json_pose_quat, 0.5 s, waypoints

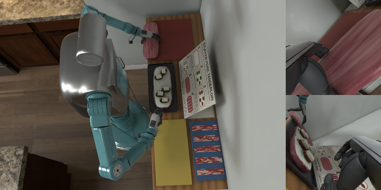R 325 -186 949, 57 47 -67, 16 74 65, 23, tips 17 20 107, 17 74 108, 6 44 74. L 328 428 860, 26 2 -97, -96 13 -25, 96, tips 17 24 116, 22 -115 119, 2 -110 120. Base. Camera 288 -636 2367, -4 39 -92, 99 -11 -9
{"right": {"position": [0.325, -0.186, 0.949], "rotation": [0.258, 0.179, 0.897, 0.311], "gripper": 0.023, "thumb": [0.017, 0.020, 0.107], "index": [0.017, 0.074, 0.108], "middle": [0.006, 0.044, 0.074]}, "left": {"position": [0.328, 0.428, 0.860], "rotation": [0.104, -0.656, 0.744, -0.077], "gripper": 0.096, "thumb": [0.017, 0.024, 0.116], "index": [0.022, -0.115, 0.119], "middle": [0.002, -0.110, 0.120]}, "base": [0.000, 0.000, 0.000]}

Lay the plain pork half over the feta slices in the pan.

{"right": {"position": [0.325, -0.192, 0.918], "rotation": [0.289, 0.187, 0.873, 0.345], "thumb": [0.017, 0.021, 0.107], "index": [0.016, 0.073, 0.108]}, "left": {"position": [0.328, 0.428, 0.861], "rotation": [0.104, -0.656, 0.743, -0.077], "thumb": [0.017, 0.024, 0.115], "middle": [0.002, -0.107, 0.120]}}
